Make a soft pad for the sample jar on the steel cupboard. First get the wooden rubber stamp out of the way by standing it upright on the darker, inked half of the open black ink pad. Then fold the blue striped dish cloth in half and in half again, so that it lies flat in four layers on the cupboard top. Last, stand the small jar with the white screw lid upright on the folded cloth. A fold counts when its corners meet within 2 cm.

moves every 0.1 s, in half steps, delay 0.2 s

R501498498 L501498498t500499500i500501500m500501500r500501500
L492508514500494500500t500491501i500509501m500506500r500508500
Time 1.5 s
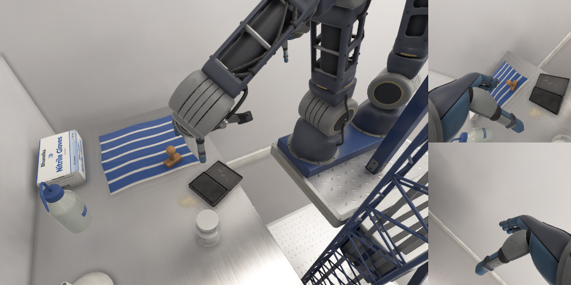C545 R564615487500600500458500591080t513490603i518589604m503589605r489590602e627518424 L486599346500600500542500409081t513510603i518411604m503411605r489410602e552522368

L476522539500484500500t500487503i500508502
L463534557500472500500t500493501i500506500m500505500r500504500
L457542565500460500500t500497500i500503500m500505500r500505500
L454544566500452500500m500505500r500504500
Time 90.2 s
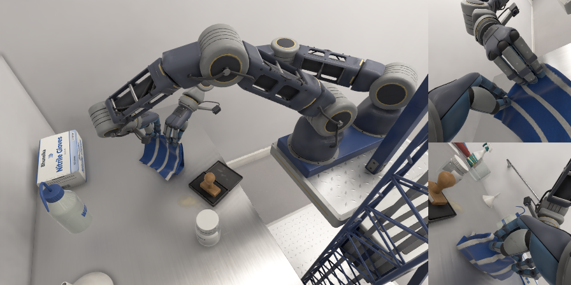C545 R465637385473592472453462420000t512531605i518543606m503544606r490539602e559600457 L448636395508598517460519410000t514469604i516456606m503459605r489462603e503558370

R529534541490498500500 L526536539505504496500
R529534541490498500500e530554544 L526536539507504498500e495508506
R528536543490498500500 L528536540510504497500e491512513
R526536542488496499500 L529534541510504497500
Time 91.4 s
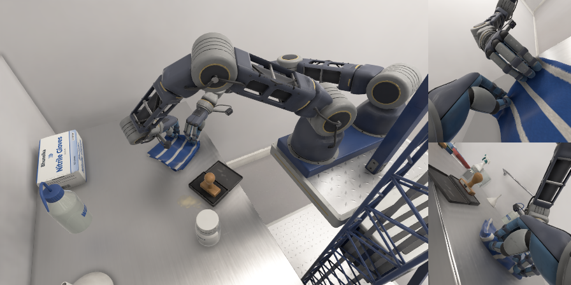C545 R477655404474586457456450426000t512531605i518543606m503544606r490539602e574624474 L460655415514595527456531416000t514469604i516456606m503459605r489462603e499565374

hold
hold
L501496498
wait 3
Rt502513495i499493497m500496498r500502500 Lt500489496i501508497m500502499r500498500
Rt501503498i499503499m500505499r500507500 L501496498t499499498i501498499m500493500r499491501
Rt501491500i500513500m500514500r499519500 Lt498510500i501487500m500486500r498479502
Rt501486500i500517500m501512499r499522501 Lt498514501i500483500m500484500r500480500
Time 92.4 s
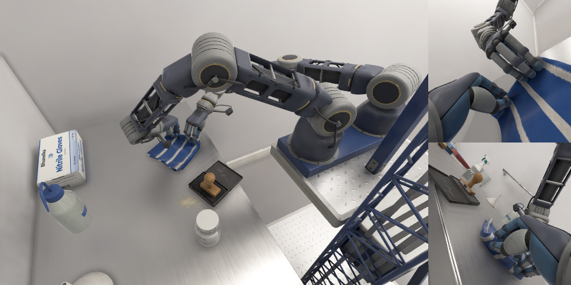C545 R477655404475587457456450426001t512531604i518544605m503545605r489541602e574624474 L459655415514595527456531416000t515469604i518456606m503457605r489459603e499564374

Rt500486501i500515500m500513500r500514500 Lt499513501i500485500m500487500
Rt500492500i500508500m500507500r501507499 Lm500491500r502493498
Rt500497500 Lr501497499
Lt500501500m500498500
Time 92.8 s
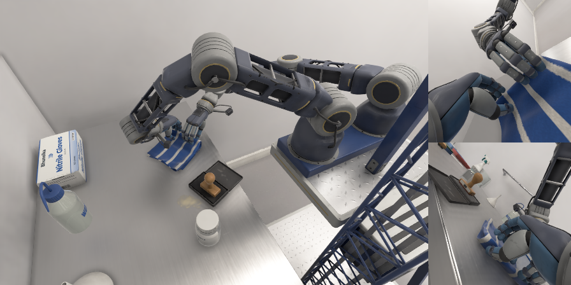C545 R477655404475587457456450426028t512519605i518560605m503559605r489560603e574624474 L459655415514595527456531416029t513482604i518440606m503442605r489440603e499564374

Li500501500
Li500501500
R505498504507500498500 L506498505497502500500
R511500516517500490500 L514498515492502504500
R515500523530500483500 L521496528483500510500
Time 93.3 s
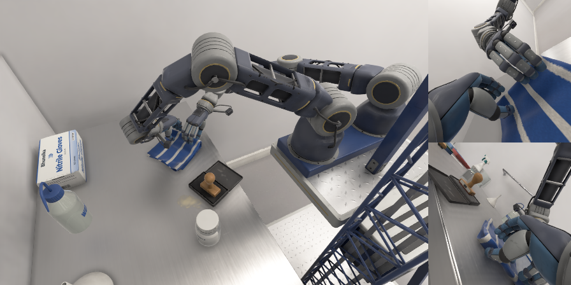C545 R477655405475588458456452425032t512517604i518562605m503561605r490562602e573623475 L460655415514595526456530416032t513483604i518439605m503438605r489438602e499564375

R518498526539500477500 L529494541471498516500
R520484527539500477500 L528478543471500516500
R519462529530502483500 L521452533483500510500
R516442519520500490500 L510434520492500504500
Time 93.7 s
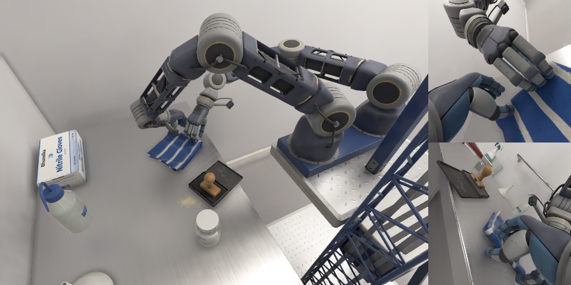C545 R481655411489598482450479416032t512517604i518562605m503561605r490562602e571604474 L464653423505599509454510412032t513483604i518439605m503438605r489438602e505554384

R512428511509500494500e507450498 L504426508
R506424505e506466499 L500428500
R505428504 L504436498
R504436501 L504444498
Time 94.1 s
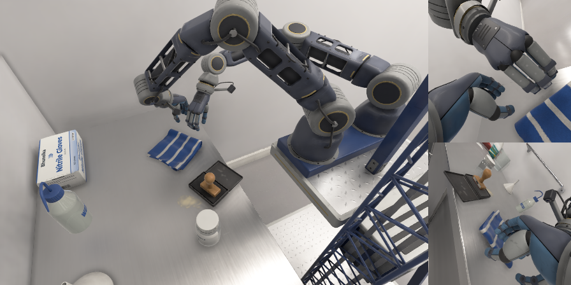C545 R483641415494599491449490415032t512517604i518562605m503561605r490562602e572592473 L465639425503600506454506412032t513483604i518439605m503438605r489438602e512545387

R503444500 L503450500
R500460500 L503464500
R501480498 L503482500
hold
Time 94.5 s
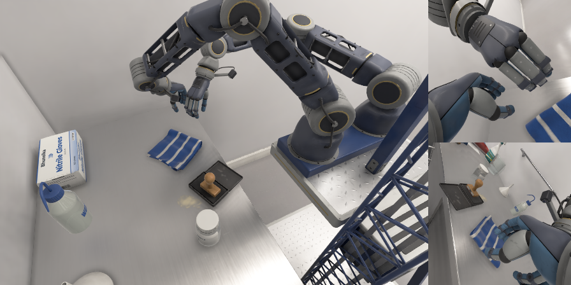C545 R484630415494599491449490415032t512517604i518562605m503561605r490562602e573587472 L465629425503600506454506412032t513483604i518439605m503438605r489438602e516541387

hold
hold
R496524482504498498500t500513500i500488500m500489500r500488500 L494524488499500502500t500488500i500512500m500512500r500512500
R491552466508496496500 L485552479496502502500
R490566460511496496500t500509500r500491500 L478568476493502502500t500489500i500507500m500511500r500511500
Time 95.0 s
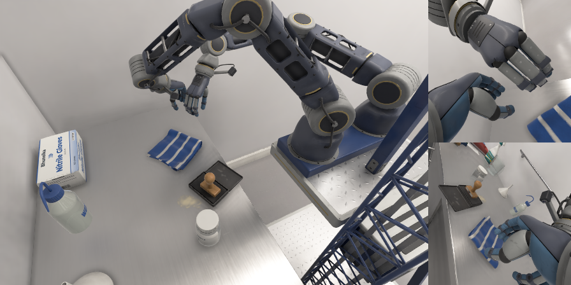C545 R483629415495599491449490415031t512517604i518561605m503561605r490562602e571586471 L465629425503600506454506412031t513483604i518439605m503439605r489439602e516541387

R493568462511496496500t501509497i499494498m500497499r500495500 L477570478494502505500t500496500i500504500
R495570469t500502500i500497500m500497500e477532478 L483570483t500501500i500502500m500501500r500502500
R497568480504498498500t501509497i500494498m500498499e482542487 L491566488499500502500t500494498i500507498m500502499
R500560490t502518492i500489496m500495498 L498558493497500500500t500499500i500502500m500501500
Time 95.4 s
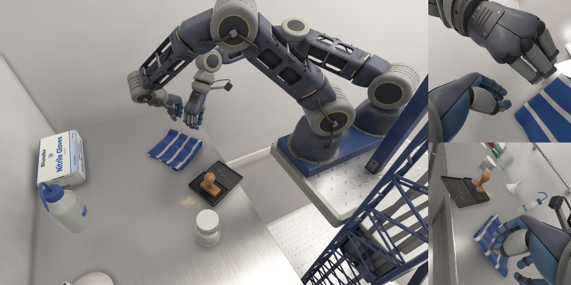C545 R481644407499600498452498412006t513531603i517549605m503550605r490550602e565591464 L460644420501600502452502412008t513471605i518450606m503451605r489451602e508550386

R502548494t500502500i500498500m500499500 L502546494t500494498i500503498m500502499
R502538497t501507497i499495498m500497499 L504536498t501490497i500505498m500503499
R501528498t500495502i499501500m500502501r500495500 L503526500t500501500i500498500m500499500
R503514500t501503499i500497499m500499500r500494500 L503514500t500504502
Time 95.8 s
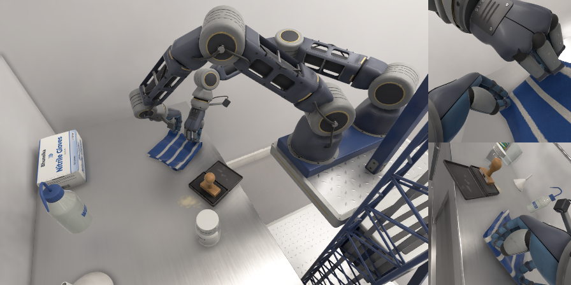C545 R481655405499600499452499412000t513538601i518545604m503547604r490549602e564597463 L459655419501600500452501412003t513469604i518454605m503453605r489451602e504555386

R504502498t501505498i500496498 L503500500
R506486499t501506498i500496499 L504478498t500505502m500497502
R506464499t501503499i500497499 L502450494i500499501
R503440500t501502500i500498500 L495428484
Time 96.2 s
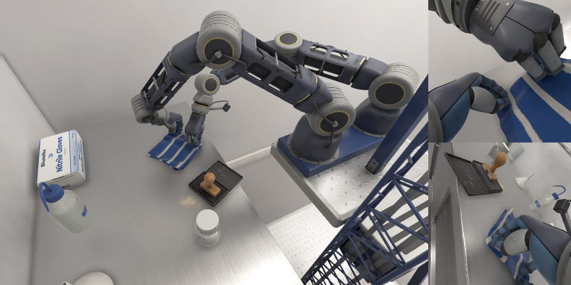C545 R481659405499600499452499412000t513537602i518545604m503545603r489543602e563598463 L459658419501600500452501412002t513467604i518452605m503453604r489451602e503556386

R502428497t501500501i500498500m500501501 L487422471t499500500
R505428494t500493502i500503501m500503501r500506500 L480430456t500499500m500501500
R504432491m500502501e505470496 L477442451
R504442488 L476452455
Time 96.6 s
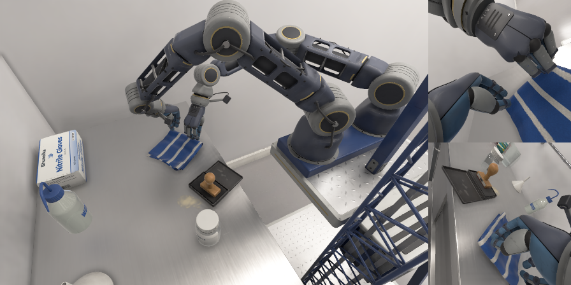C545 R481646405499600500452499412000t513536603i518545605m503546604r490543602e565590463 L457644415500600500452501412007t513470605i518451606m503451606r489451602e508550383

R505454486 L481462466
R504472491 L491478478
hold
hold
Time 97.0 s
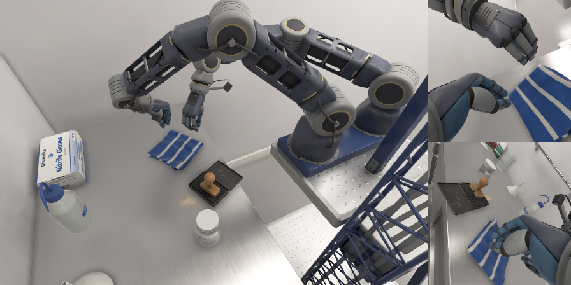C545 R482635402499600499452499412005t512531604i518548605m503548605r490549602e565585461 L452635406500600500452501412005t513469605i518452606m503452606r489451602e508549380

hold
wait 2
L502500501
R503500500
hold
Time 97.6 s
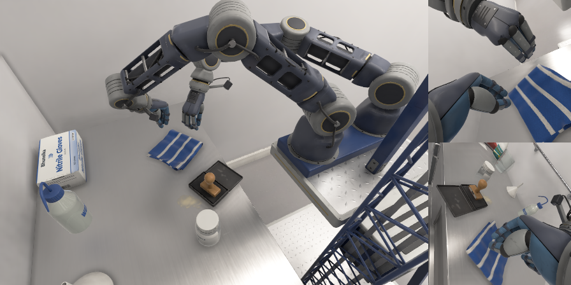C545 R481635402499600499452499412005t512531604i518548605m503548605r490549602e565585461 L452635406501600500452501412005t513469605i518452606m503452606r489451602e508549381

hold
hold
R507494508500502500500t500487500i500513500m500513500r500508500 L509480472502496501500t500511500i500489500m500489500r500489500e511488496
R513490517500504500500t500480500i500519500m500519500r500519500 L513464442502492501500t500523500i500481500m500482500r500477500
R515488523500506500500t500483500i500517500 L518460421500488500500t500533500i500469500m500470500r500469500
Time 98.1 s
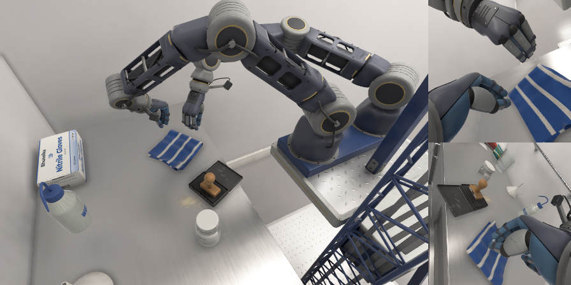C545 R482635403499600499452499412006t512530604i518548605m503549605r490549602e565585462 L452634405501600501452501412006t513470605i518451606m503452606r489451602e509548380

R517488527500508500500m500509500 L524466411498484499500t500531499i500472500m500474501r500473500
R521486533500510500500 L530470405500482500500m500479499r500482499
R523484537500512500500 L537476406500480500500i500491498m500488499r500491499
R522484538500514500500r500501500 L546482407500478500500
